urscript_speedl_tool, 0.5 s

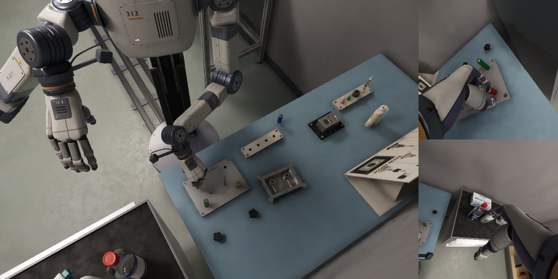R -288 605 322, 0 100 0, 15 0 -99, 96, tips 15 -12 123, 21 106 124, 4 106 125, -13 107 122, -28 104 102. L -99 1114 414, 4 100 -3, -58 5 81, 18, tips 15 -24 124, 15 -70 126, 6 -43 73, -10 -40 64, -21 -39 58. Base. Camera 1156, -3 88 47, 100 4 0

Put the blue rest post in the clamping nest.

speedl(in_tool([0.000, 0.000, 0.000, 0.00, 0.00, 0.00]), a=5) # right
rq_move(0) # right
set_thumb([0.000, 0.000, 0.000]) # right
set_index([0.000, 0.000, 0.000]) # right
set_middle([0.000, 0.000, 0.000]) # right
set_ring([0.000, 0.000, 0.000]) # right
set_little([0.000, 0.000, 0.000]) # right
speedl(in_tool([-0.001, -0.003, -0.067, 0.00, 0.00, 0.00]), a=5) # left
rq_move(208) # left
set_thumb([0.000, 0.000, 0.000]) # left
set_index([0.000, 0.000, 0.000]) # left
set_middle([0.000, 0.000, 0.000]) # left
set_ring([0.000, 0.000, 0.003]) # left
set_little([0.000, -0.001, 0.002]) # left
set_base([0.000, 0.000, 0.000])
